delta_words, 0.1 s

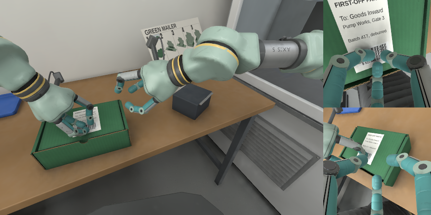R -90 226 338, -79 54 30, 61 74 28, 36, tips 0 -26 146, 22 13 146, -23 13 146. L -219 315 311, 28 93 25, 69 -37 63, 12, tips 0 15 146, 13 -5 145, -12 -6 145. Base. Camera 406, 0 62 78, 100 0 0

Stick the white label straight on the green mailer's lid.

R right 0 open 1t500501500i499500500m500499500 L left 24 up 42 near 10 tipaway 0 open 12t500502500i505495502m496496502 B500500500
